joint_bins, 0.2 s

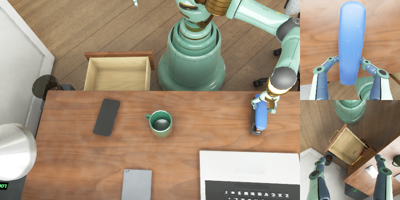R joints 132 22 -72 92 121 -115 -8, 356 -28 597, 0 0 -100, 0 100 0, 83, tips 0 -50 96, 0 49 97. L joints 118 110 -88 94 -95 96 -72, 262 542 394, 17 6 -98, 58 -81 5, 28, tips 0 19 95, 0 -20 96. Torso joints 163. Camera 695 567 1202, -20 -36 -91, -74 66 -10

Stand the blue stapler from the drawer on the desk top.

128 128 128 128 128 128 128 255 128 128 128 128 128 128 128 128 128 128 128 128 128 42 128 128 128 128 128 128 128
